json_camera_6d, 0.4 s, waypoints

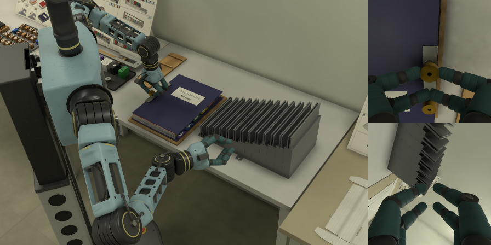R 131 75 1456, 87 -27 41, -27 -96 -5, 9, tips 19 -13 131, 19 13 131, -19 13 131, -19 -13 131. L -116 -115 1864, 7 74 67, -79 -38 49, 19, tips 19 17 108, 19 -18 108, -19 -5 107, -19 6 107. Base. Camera 1211, -7 -74 -67
{"right": {"position": [0.131, 0.075, 1.456], "rotation": [-0.410, 0.068, 0.910, -0.270, -0.961, -0.050], "gripper": 0.009, "thumb": [0.019, -0.013, 0.131], "index": [0.019, 0.013, 0.131], "middle": [-0.019, 0.013, 0.131], "ring": [-0.019, -0.013, 0.131]}, "left": {"position": [-0.116, -0.115, 1.864], "rotation": [-0.614, 0.564, -0.553, -0.786, -0.376, 0.490], "gripper": 0.019, "thumb": [0.019, 0.017, 0.108], "index": [0.019, -0.018, 0.108], "middle": [-0.019, -0.005, 0.107], "ring": [-0.019, 0.006, 0.107]}, "base": [0.000, 0.000, 0.000]}

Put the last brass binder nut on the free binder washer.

{"right": {"position": [0.131, 0.075, 1.456], "rotation": [-0.410, 0.068, 0.910, -0.271, -0.961, -0.050], "gripper": 0.009, "thumb": [0.019, -0.012, 0.131], "index": [0.019, 0.012, 0.131], "middle": [-0.019, 0.013, 0.131], "ring": [-0.019, -0.012, 0.131]}, "left": {"position": [-0.116, -0.110, 1.868], "rotation": [-0.614, 0.563, -0.553, -0.787, -0.376, 0.490], "gripper": 0.004, "thumb": [0.019, 0.011, 0.105], "index": [0.019, -0.009, 0.103], "middle": [-0.019, 0.001, 0.103], "ring": [-0.019, -0.001, 0.103]}, "base": [0.000, 0.000, 0.000]}
